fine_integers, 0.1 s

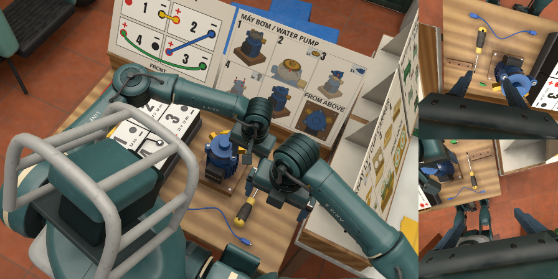R 271 -224 372, 0 0 -100, 0 -100 0, 110. L 437 -104 204, -2 0 -100, 1 100 0, 68. Base. Camera -98 -231 1163, 48 22 -85, 47 -88 3
27098,-22415,37179,-31415,15,-10,11000,43729,-10431,20370,-200,-31264,-19,6798,0,0,0

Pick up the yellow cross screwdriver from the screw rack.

27097,-22428,37174,-31410,16,-8,11000,42969,-12165,17218,-333,-31132,-24,6648,-4,2,0
